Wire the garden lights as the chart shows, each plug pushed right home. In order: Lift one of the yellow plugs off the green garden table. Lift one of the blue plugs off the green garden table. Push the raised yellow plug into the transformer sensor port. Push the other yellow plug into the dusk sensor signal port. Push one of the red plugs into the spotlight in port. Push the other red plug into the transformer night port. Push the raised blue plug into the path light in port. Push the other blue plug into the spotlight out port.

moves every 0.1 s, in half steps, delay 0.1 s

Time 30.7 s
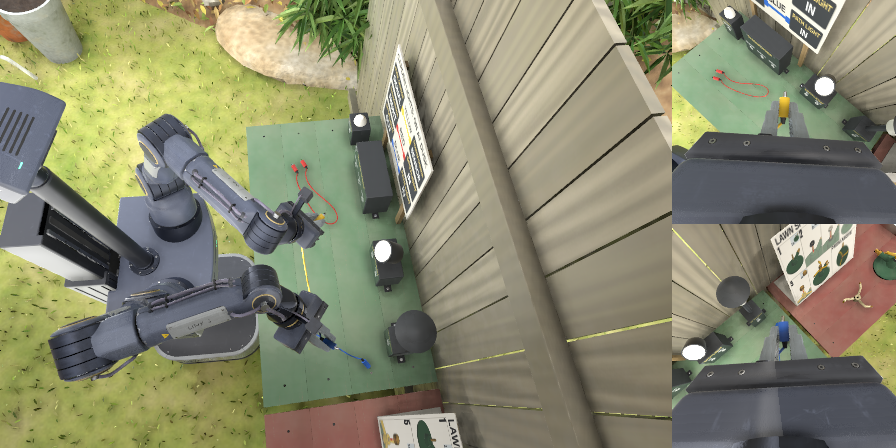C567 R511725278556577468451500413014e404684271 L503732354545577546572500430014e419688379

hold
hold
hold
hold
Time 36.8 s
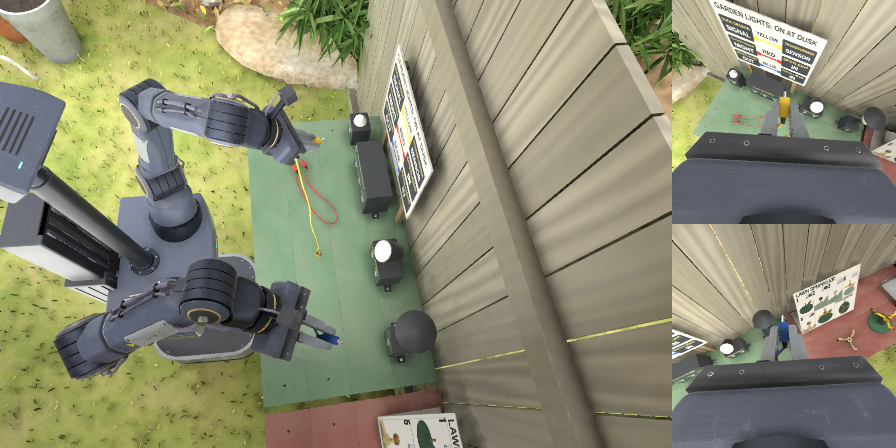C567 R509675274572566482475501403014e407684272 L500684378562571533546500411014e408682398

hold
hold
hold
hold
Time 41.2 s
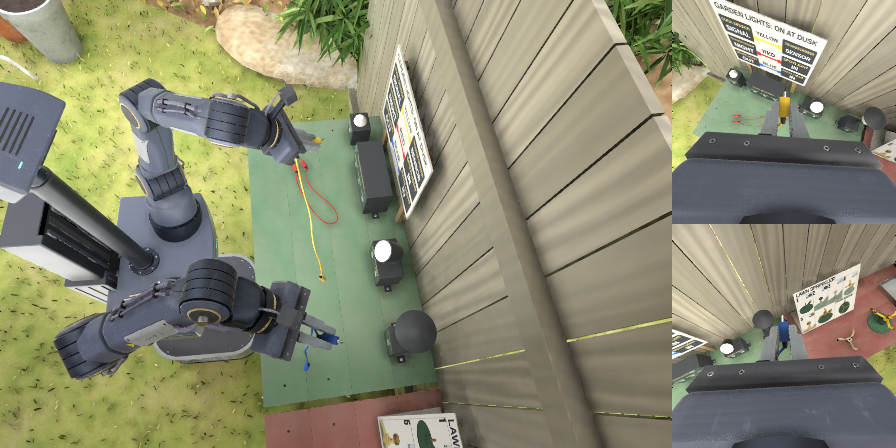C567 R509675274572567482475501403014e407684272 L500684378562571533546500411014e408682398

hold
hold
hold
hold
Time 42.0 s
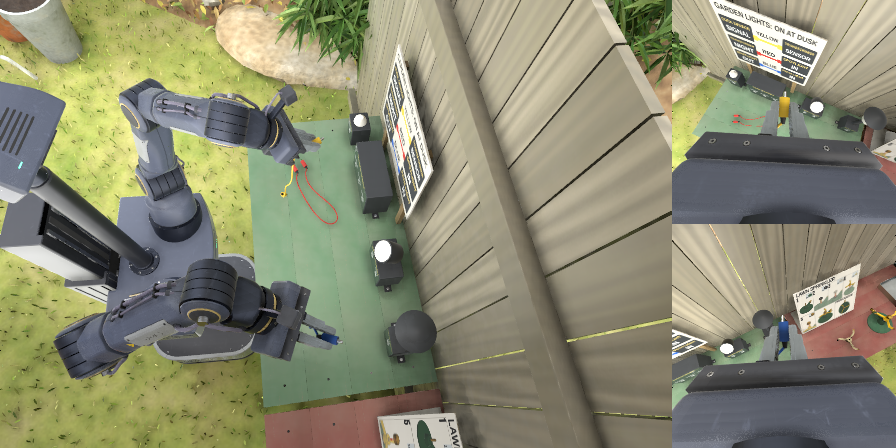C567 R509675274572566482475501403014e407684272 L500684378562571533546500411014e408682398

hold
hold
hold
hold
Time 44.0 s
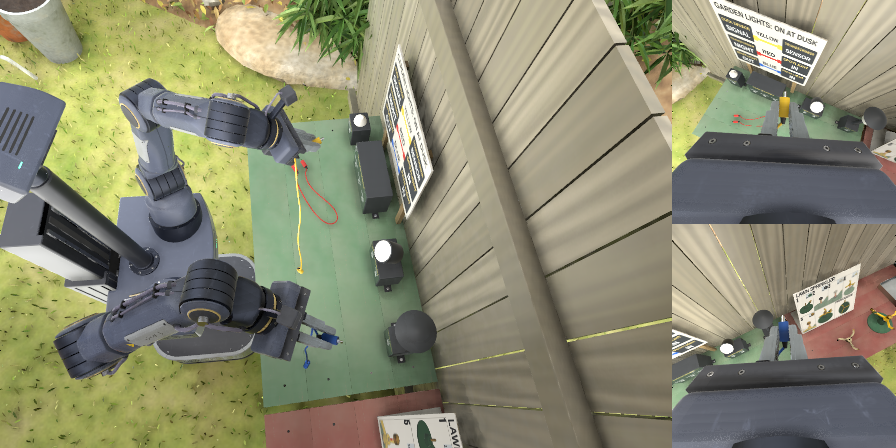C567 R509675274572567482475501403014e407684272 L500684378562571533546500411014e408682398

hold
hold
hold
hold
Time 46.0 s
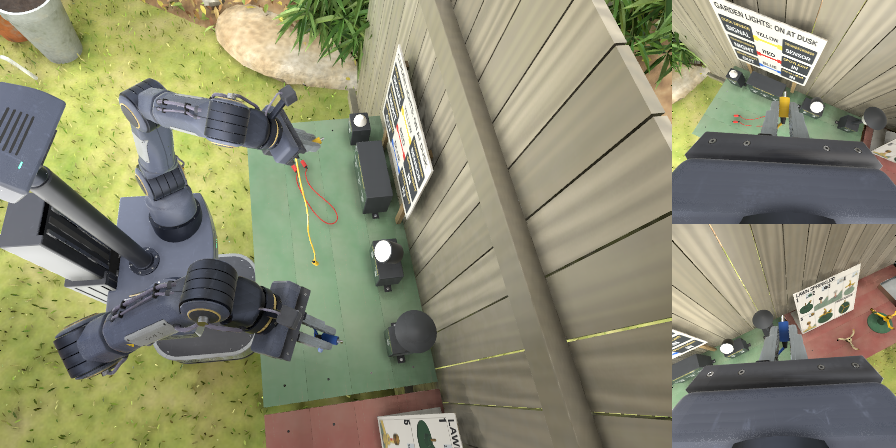C567 R509675274572566482475501403014e407684272 L500684378562571533546500411014e408682398

hold
hold
hold
hold
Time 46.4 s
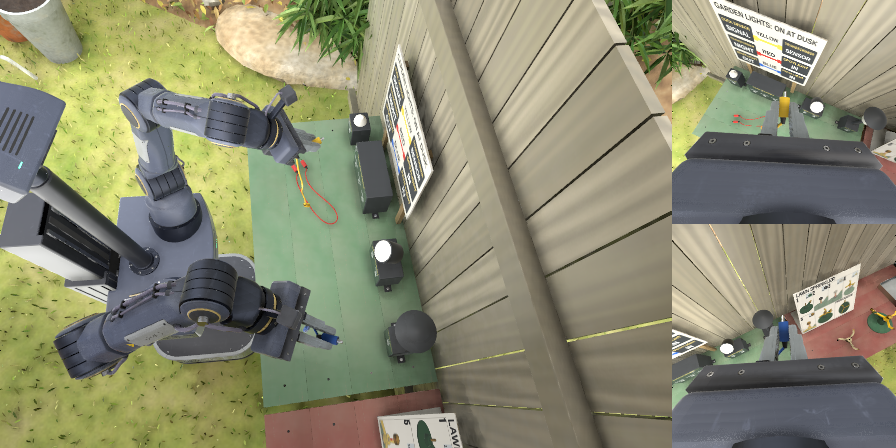C567 R509675274572566482475501403014e407684272 L500684378562571533546500411014e408682398

hold
hold
hold
hold
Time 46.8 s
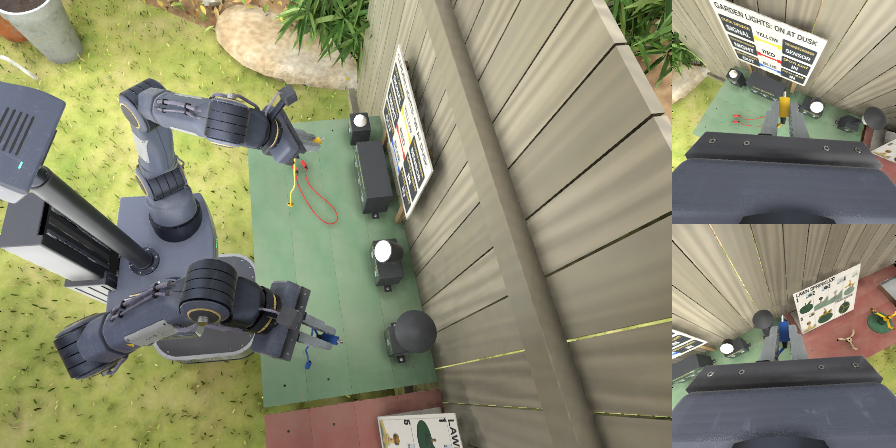C567 R509675274572566482475501403014e407684272 L500684378562571533546500411014e408682398

hold
hold
hold
hold
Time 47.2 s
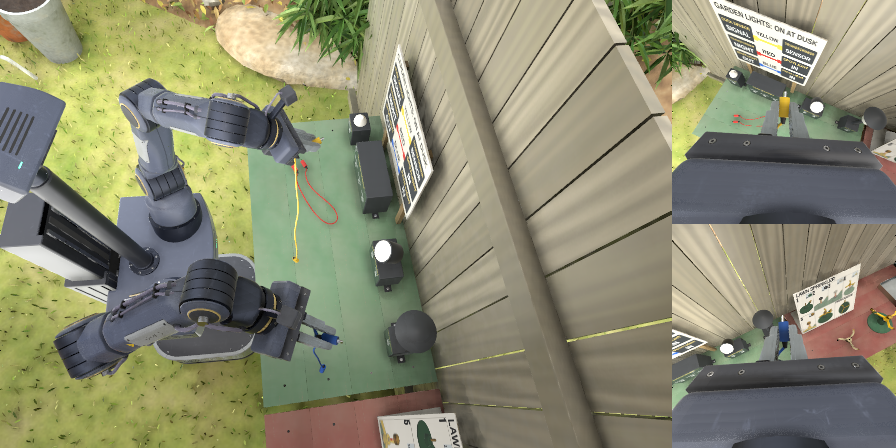C567 R509675274572566482475501403014e407684272 L500684378562571533546500411014e408682398

hold
hold
hold
hold
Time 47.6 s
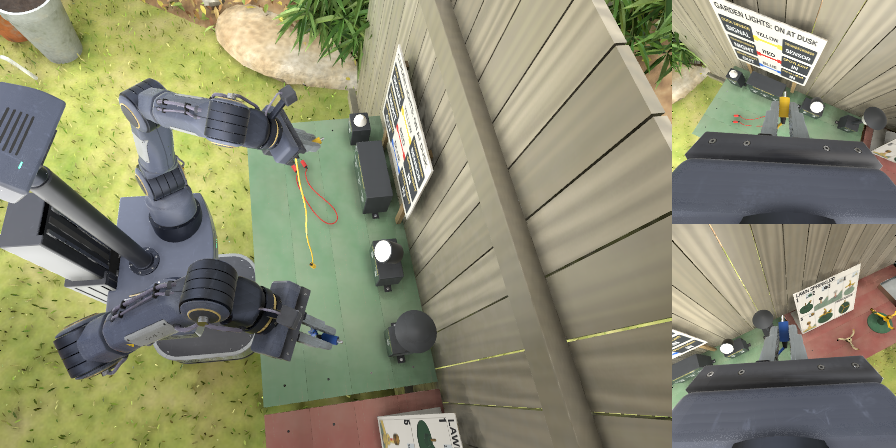C567 R509675274572567482475501403014e407684272 L500684378562571533546500411014e408682398

hold
hold
hold
hold
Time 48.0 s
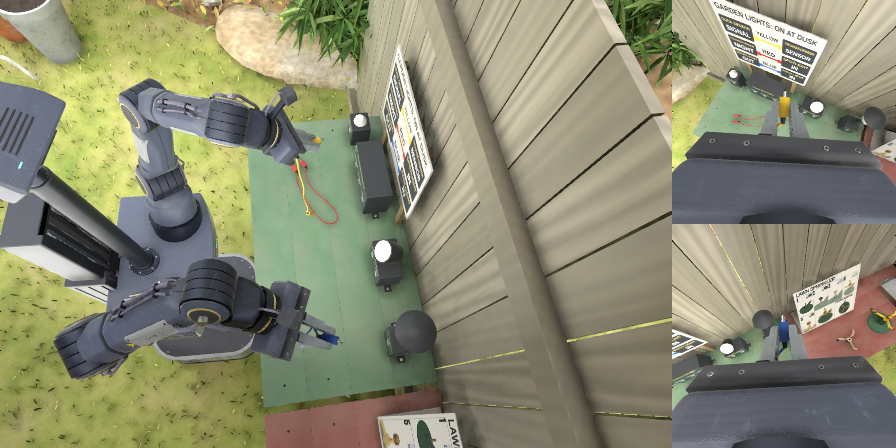C567 R509675274572567482475501403014e407684272 L500684378562571533546500411014e408682398

hold
hold
hold
hold
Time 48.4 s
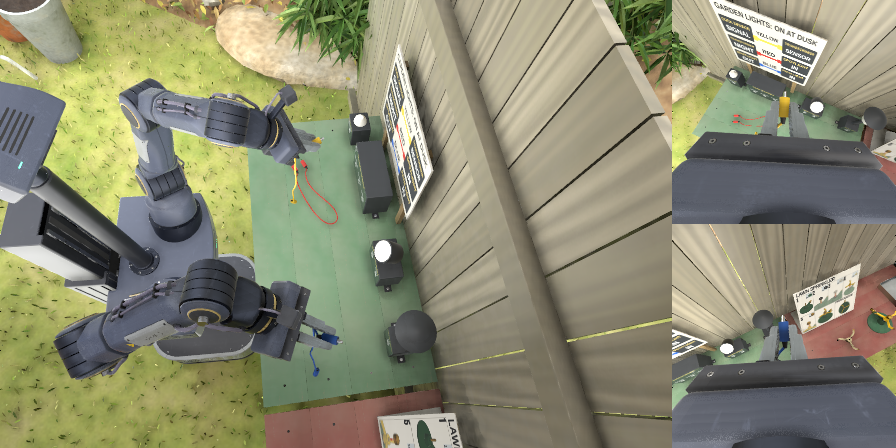C567 R509675274572566482475501403014e407684272 L500684378562571533546500411014e408682398

hold
hold
hold
hold
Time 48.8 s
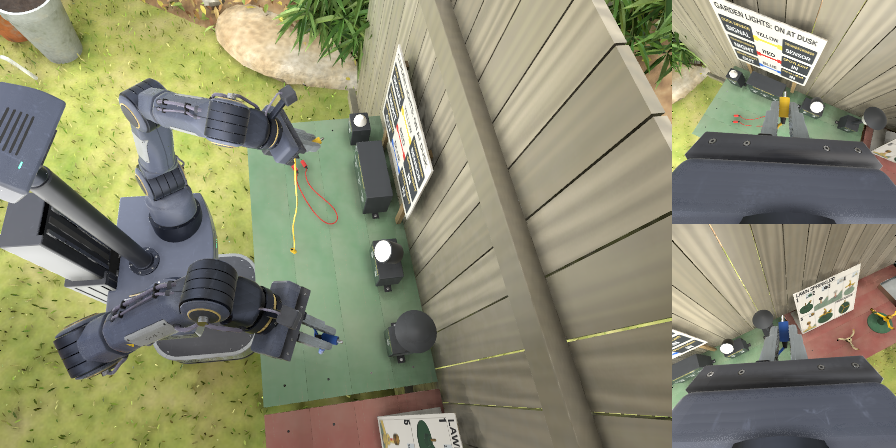C567 R509675274572566482475501403014e407684272 L500684378562571533546500411014e408682398

hold
hold
hold
hold
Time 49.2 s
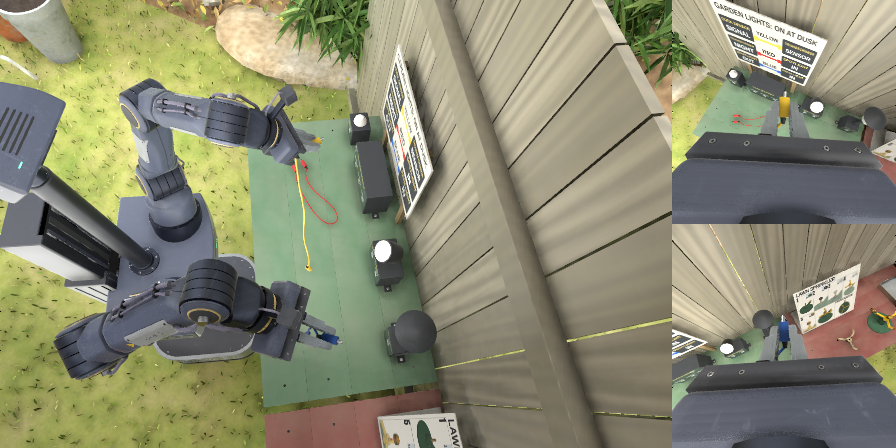C567 R509675274572566482475501403014e407684272 L500684378562571533546500411014e408682398

hold
hold
hold
hold
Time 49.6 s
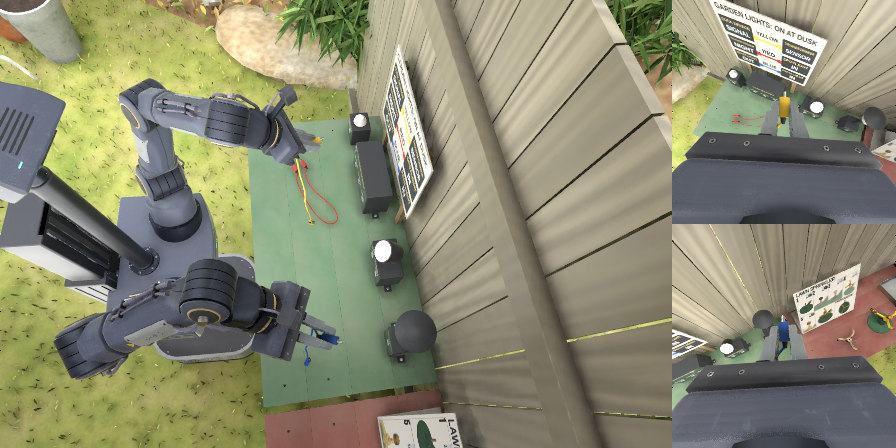C567 R509675274572566482475501403014e407684272 L500684378562571533546500411014e408682398

hold
hold
hold
hold
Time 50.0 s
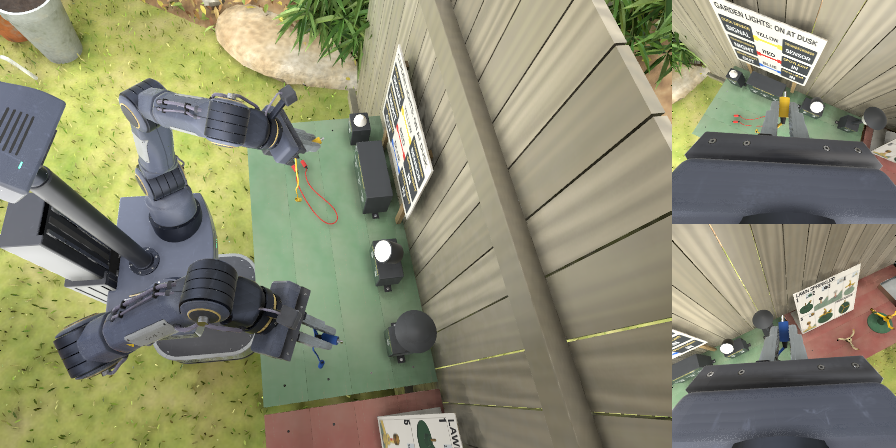C567 R509675274572566482475501403014e407684272 L500684378562571533546500411014e408682398

hold
hold
hold
hold
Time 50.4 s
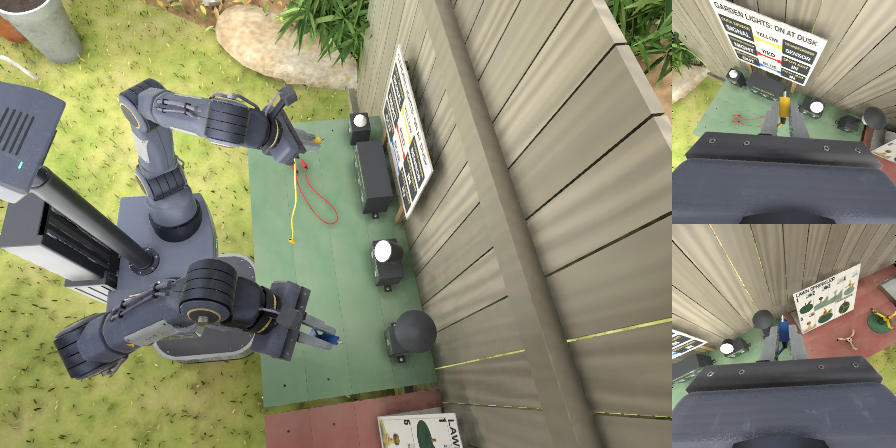C567 R509675274572567482475501403014e407684272 L500684378562571533546500411014e408682398

hold
hold
hold
hold
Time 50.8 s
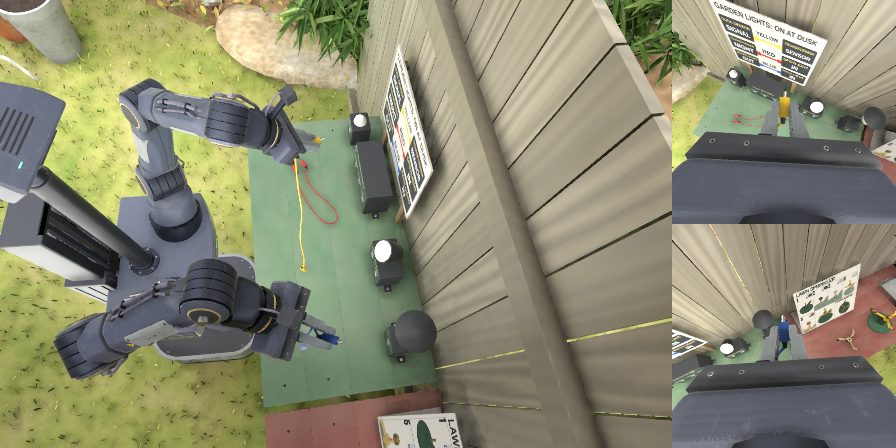C567 R509675274572567482475501403014e407684272 L500684378562571533546500411014e408682398

hold
hold
hold
hold
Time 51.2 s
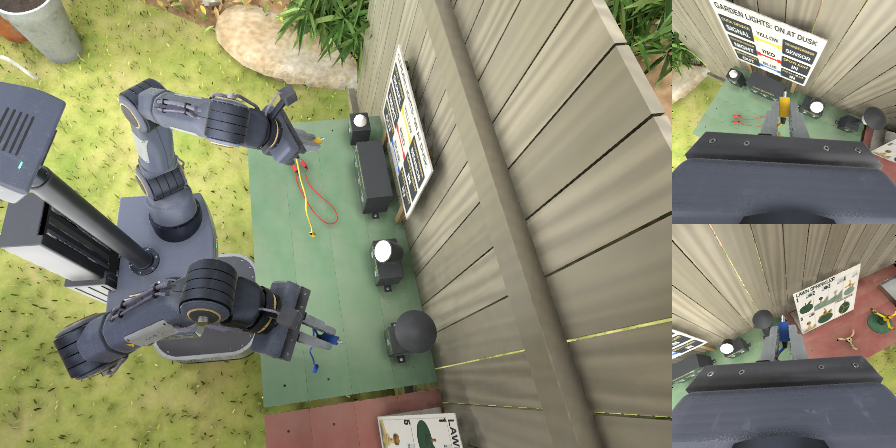C567 R509675274572566482475501403014e407684272 L500684378562571533546500411014e408682398

hold
hold
hold
hold
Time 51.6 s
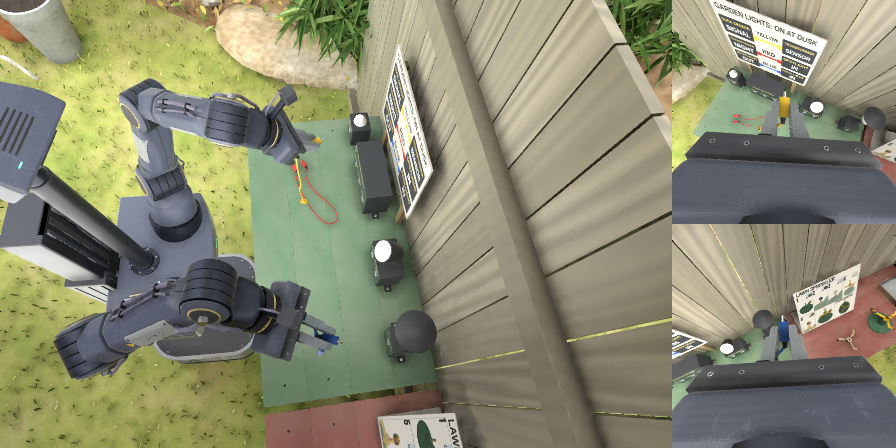C567 R509675274572566482475501403014e407684272 L500684378562571533546500411014e408682398

hold
hold
hold
hold
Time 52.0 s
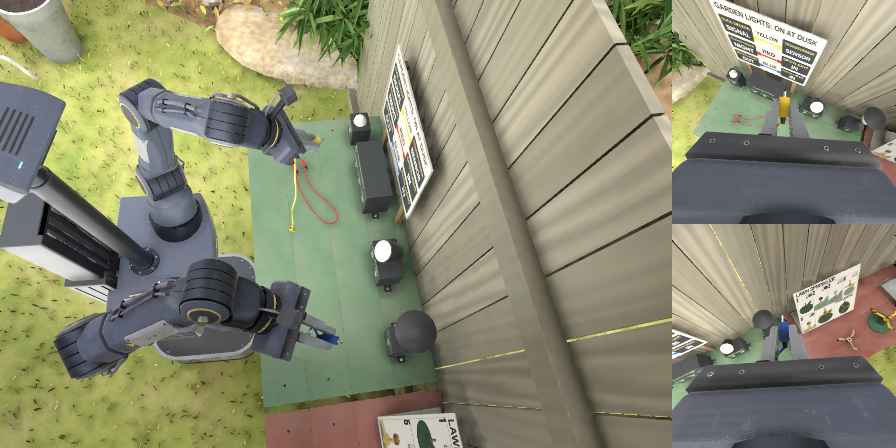C567 R509675274572566482475501403014e407684272 L500684378562571533546500411014e408682398

hold
hold
hold
hold
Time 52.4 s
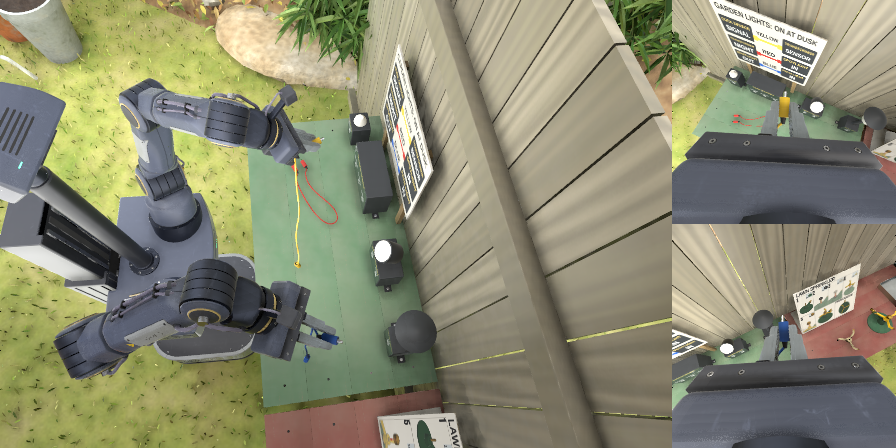C567 R509675274572567482475501403014e407684272 L500684378562571533546500411014e408682398

hold
hold
hold
hold
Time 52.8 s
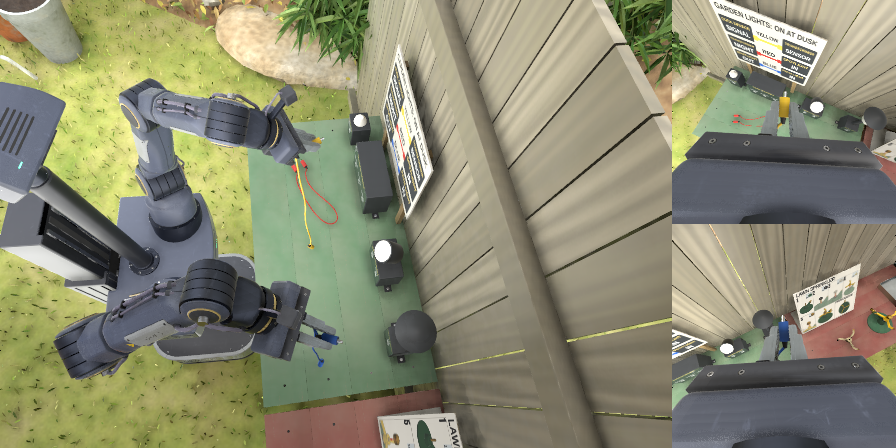C567 R509675274572566482475501403014e407684272 L500684378562571533546500411014e408682398

hold
hold
hold
hold
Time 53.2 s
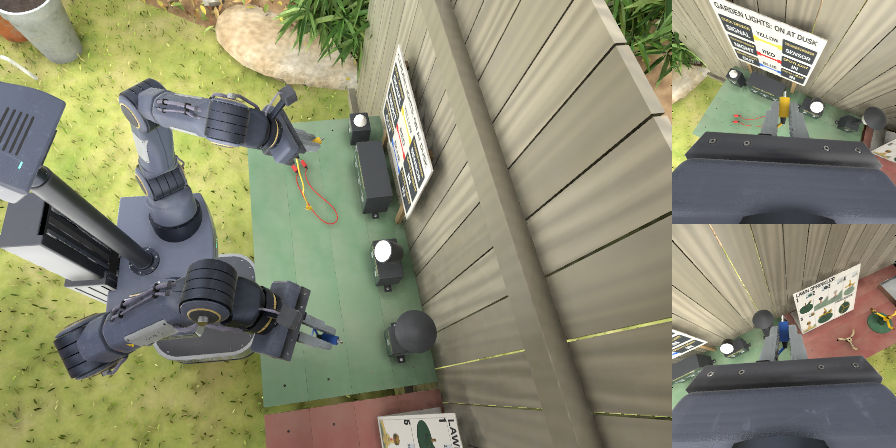C567 R509675274572567482475501403014e407684272 L500684378562571533546500411014e408682398

hold
hold
hold
hold
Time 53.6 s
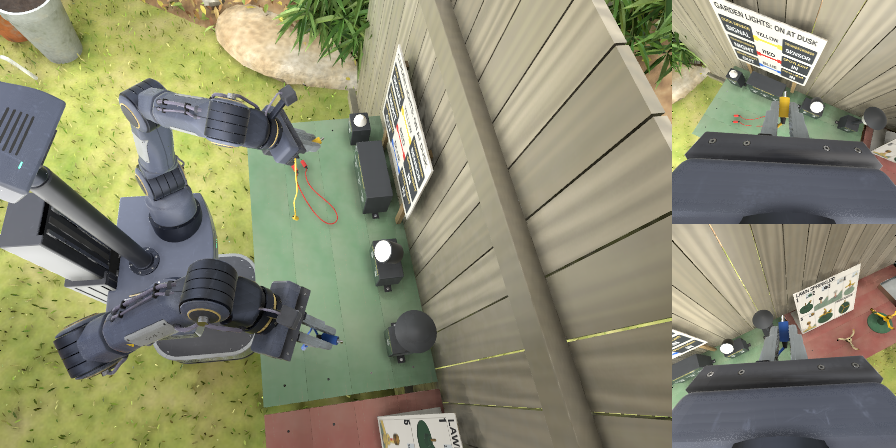C567 R509675274572566482475501403014e407684272 L500684378562571533546500411014e408682398

hold
hold
hold
hold
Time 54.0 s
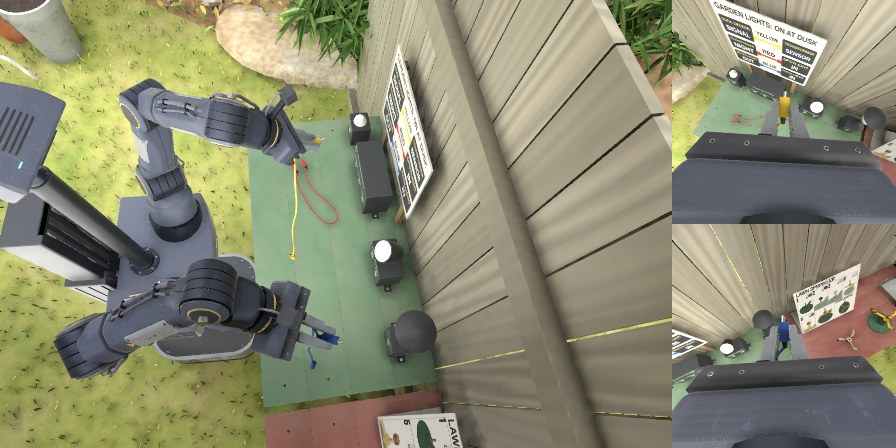C567 R509675274572566482475501403014e407684272 L500684378562571533546500411014e408682398

hold
hold
hold
hold
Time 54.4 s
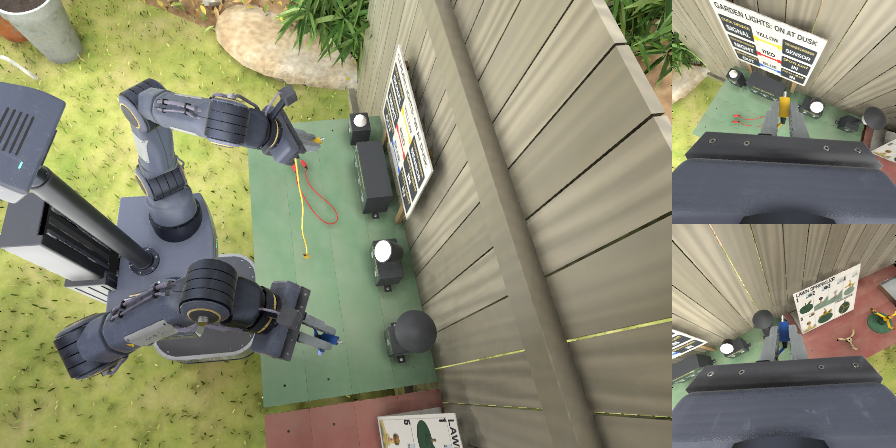C567 R509675274572566482475501403014e407684272 L500684378562571533546500411014e408682398

hold
hold
hold
hold
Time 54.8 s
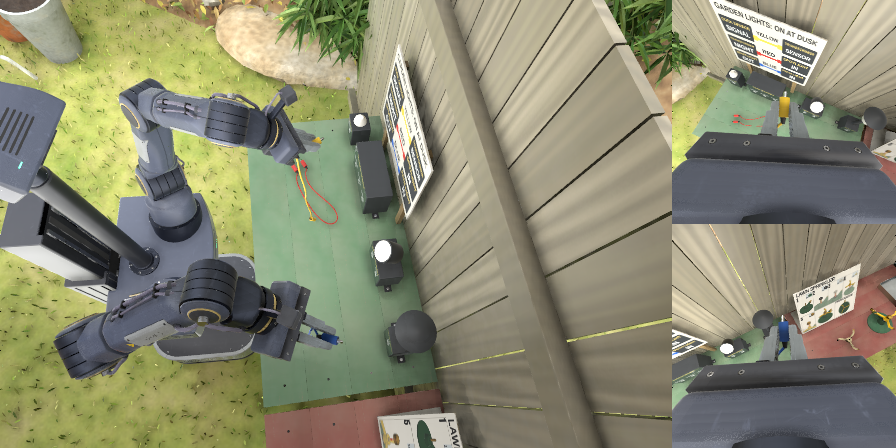C567 R509675274572566482475501403014e407684272 L500684378562571533546500411014e408682398

hold
hold
hold
hold
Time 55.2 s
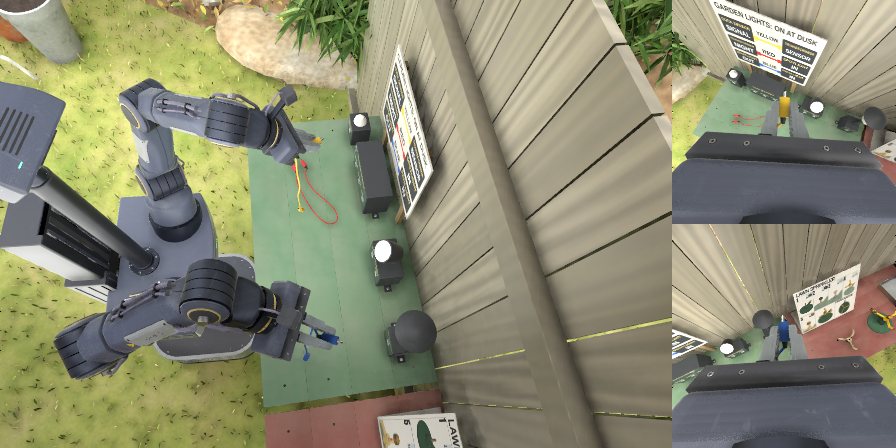C567 R509675274572566482475501403014e407684272 L500684378562571533546500411014e408682398

hold
hold
hold
hold
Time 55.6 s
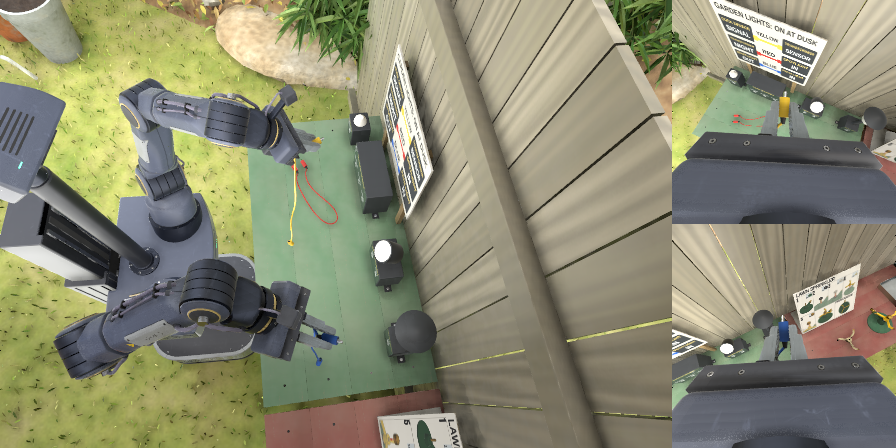C567 R509675274572566482475501403014e407684272 L500684378562571533546500411014e408682398

hold
hold
hold
hold
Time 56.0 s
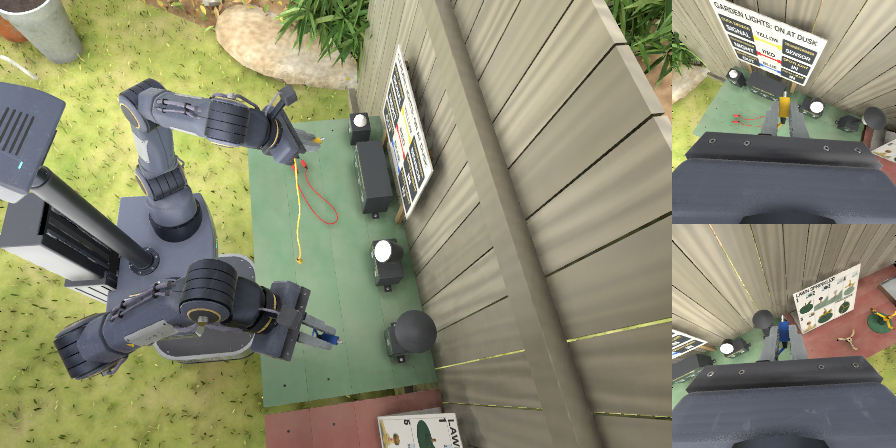C567 R509675274572566482475501403014e407684272 L500684378562571533546500411014e408682398

hold
hold
hold
hold
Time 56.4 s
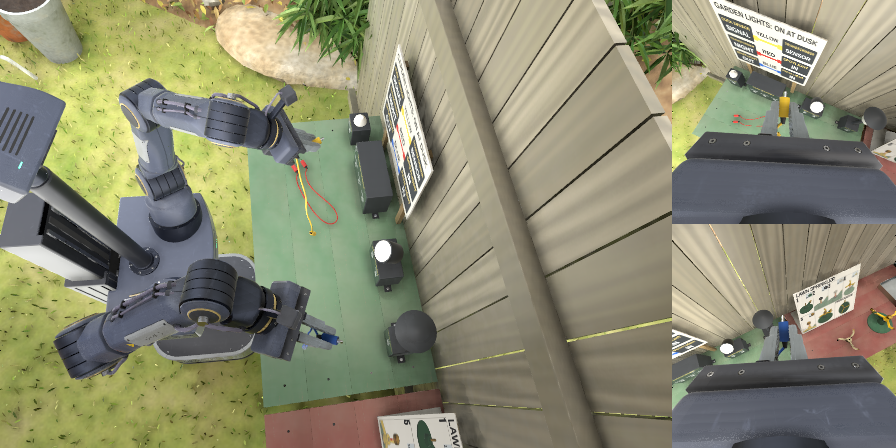C567 R509675274572566482475501403014e407684272 L500684378562571533546500411014e408682398

hold
hold
hold
hold
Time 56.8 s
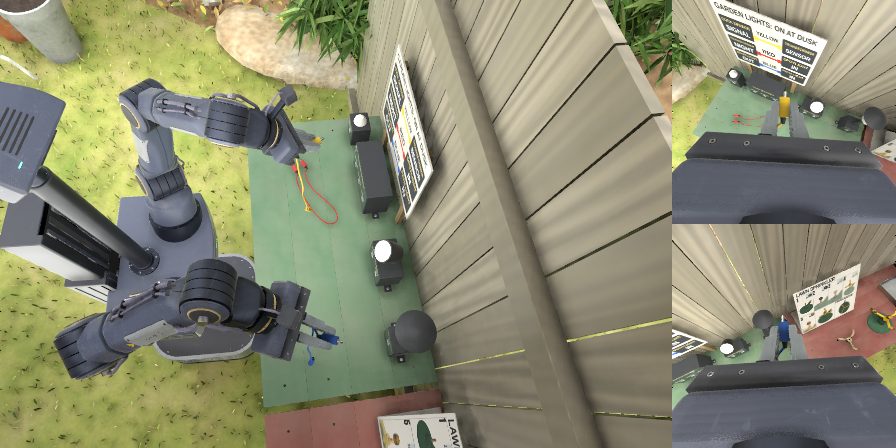C567 R509675274572566482475501403014e407684272 L500684378562571533546500411014e408682398

hold
hold
hold
hold
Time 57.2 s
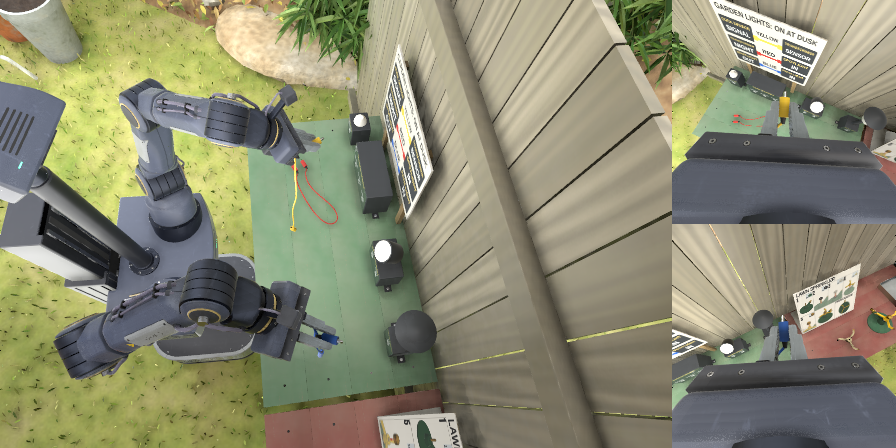C567 R509675274572566482475501403014e407684272 L500684378562571533546500411014e408682398

hold
hold
hold
hold
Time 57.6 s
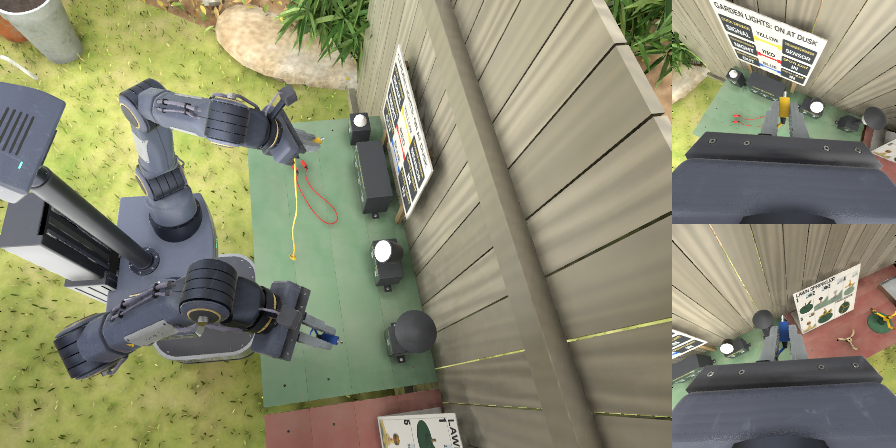C567 R509675274572567482475501403014e407684272 L500684378562571533546500411014e408682398

hold
hold
hold
hold
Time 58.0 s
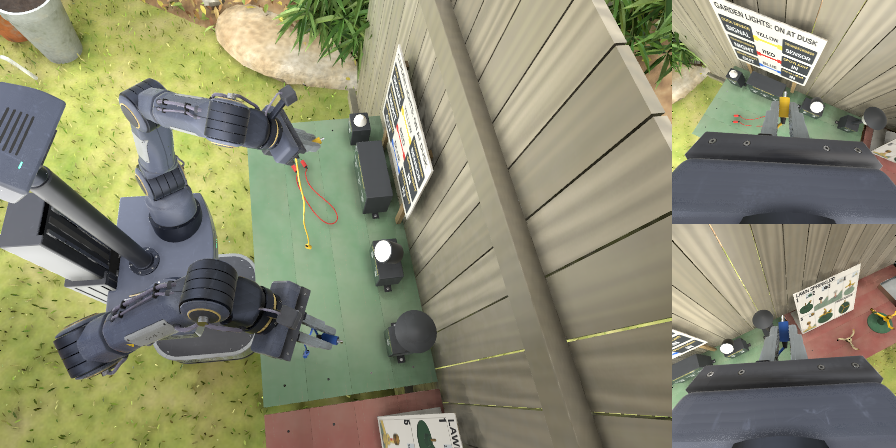C567 R509675274572566482475501403014e407684272 L500684378562571533546500411014e408682398

hold
hold
hold
hold
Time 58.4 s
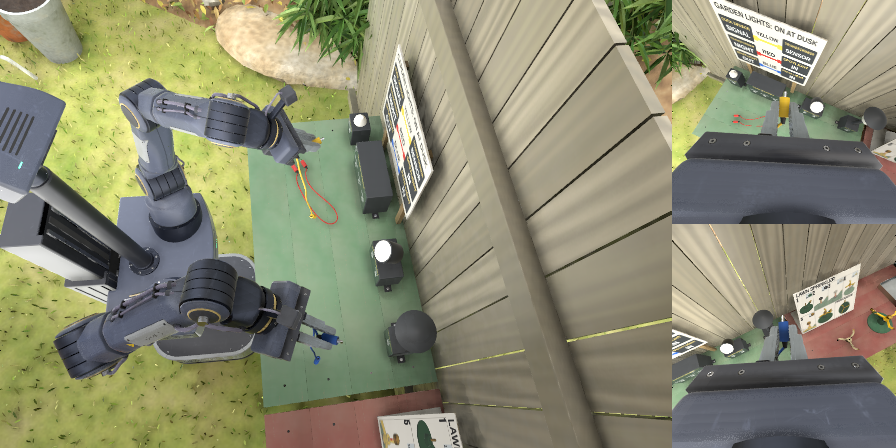C567 R509675274572566482475501403014e407684272 L500684378562571533546500411014e408682398

hold
hold
hold
hold
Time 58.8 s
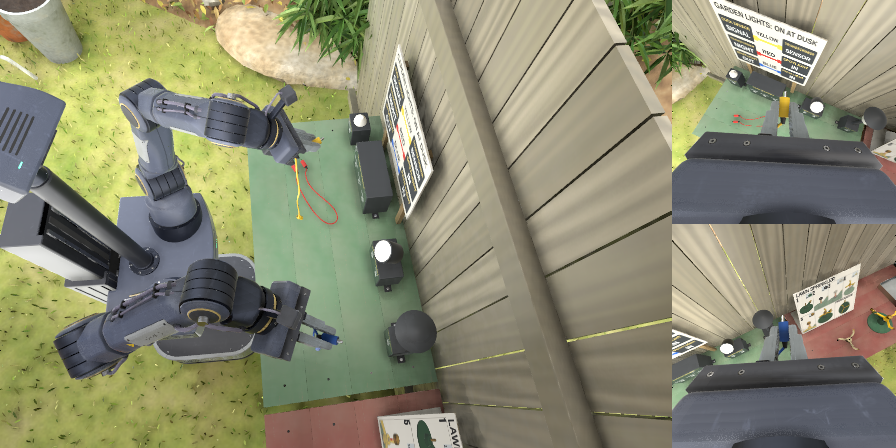C567 R509675274572567482475501403014e407684272 L500684378562571533546500411014e408682398

hold
hold
hold
hold
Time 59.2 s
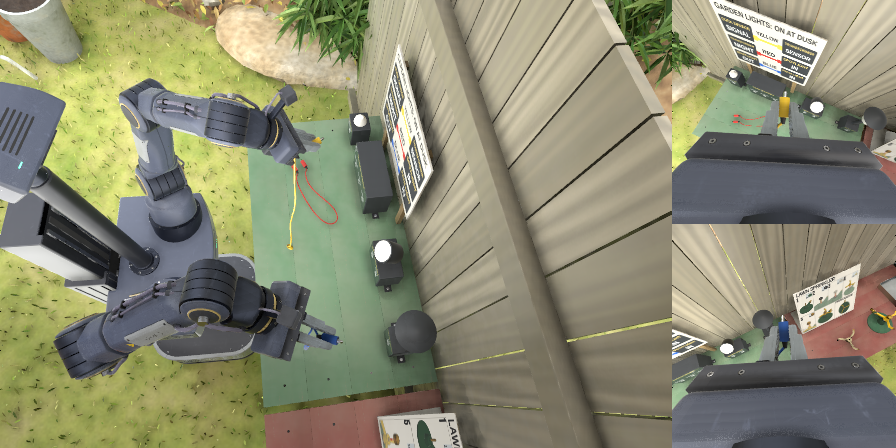C567 R509675274572566482475501403014e407684272 L500684378562571533546500411014e408682398

hold
hold
hold
hold
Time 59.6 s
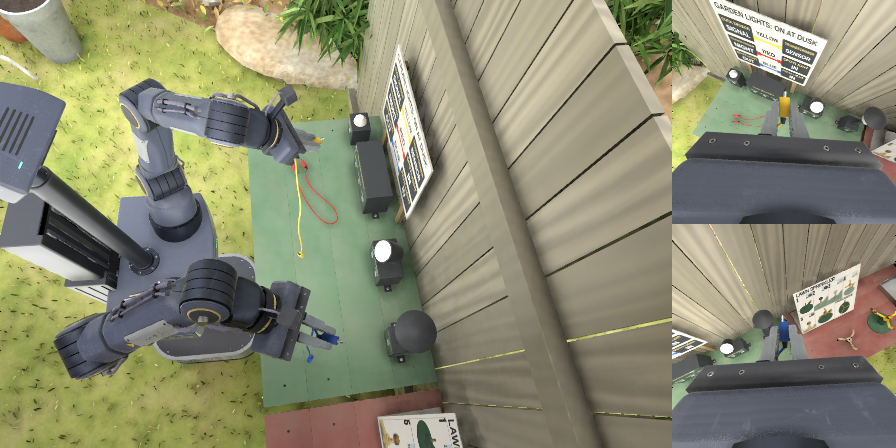C567 R509675274572566482475501403014e407684272 L500684378562571533546500411014e408682398

hold
hold
hold
hold
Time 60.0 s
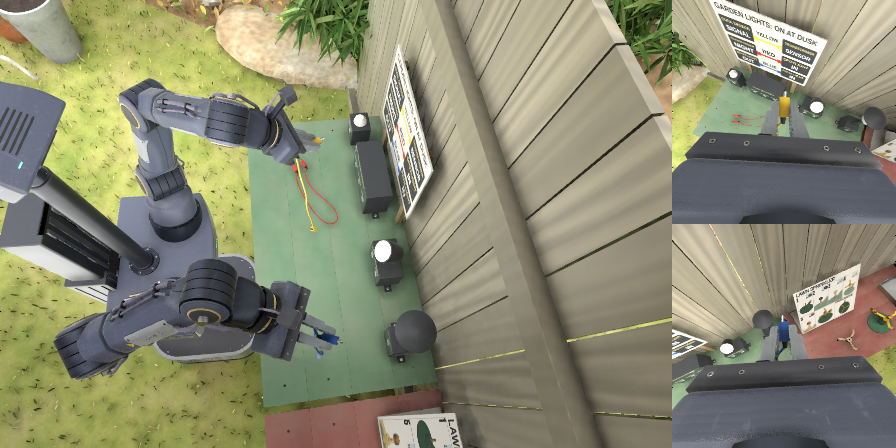C567 R509675274572566482475501403014e407684272 L500684378562571533546500411014e408682398

hold
hold
hold
hold
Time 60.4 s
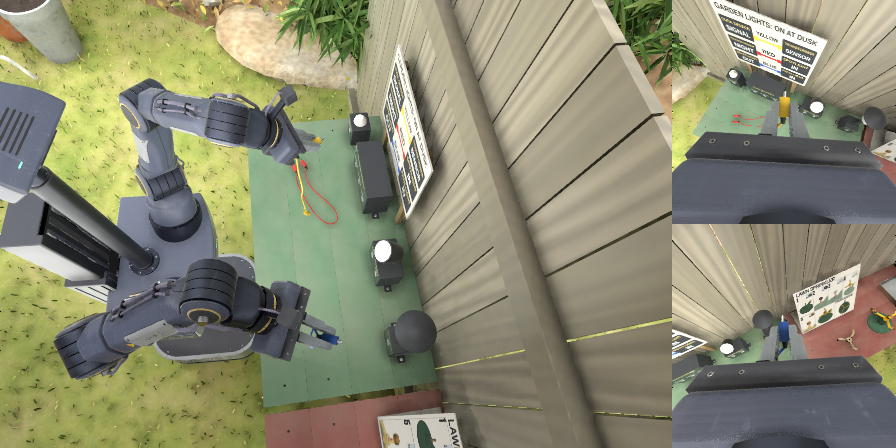C567 R509675274572566482475501403014e407684272 L500684378562571533546500411014e408682398

hold
hold
hold
hold
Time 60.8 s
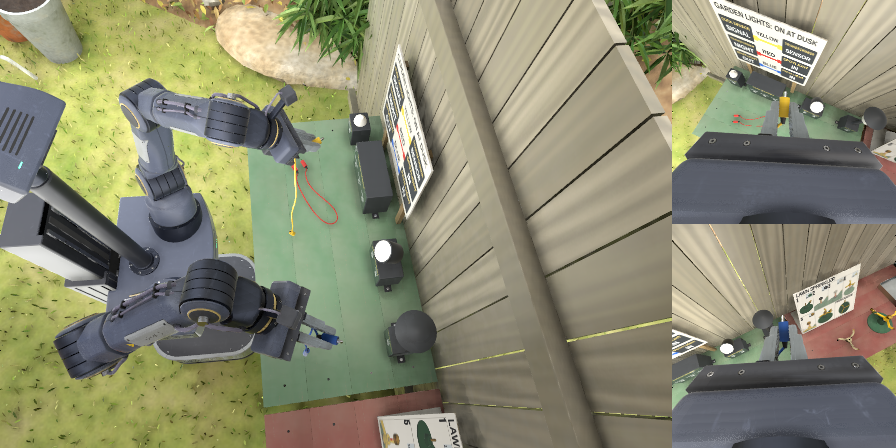C567 R509675274572566482475501403014e407684272 L500684378562571533546500411014e408682398

hold
hold
hold
hold
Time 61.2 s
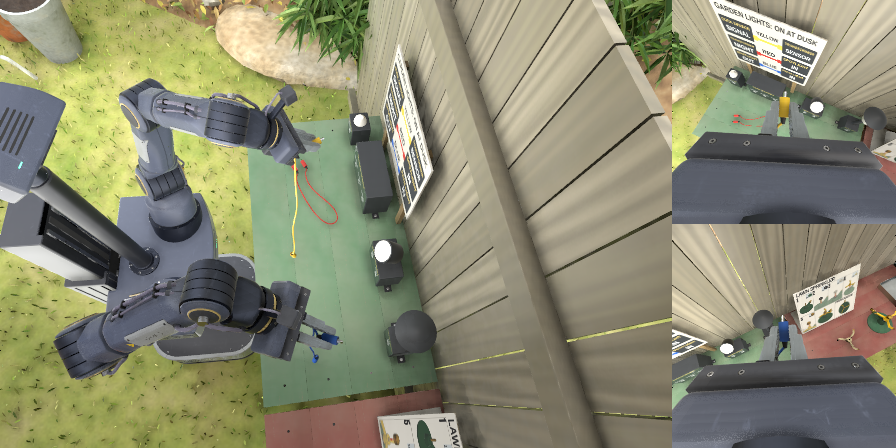C567 R509675274572566482475501403014e407684272 L500684378562571533546500411014e408682398

hold
hold
hold
hold
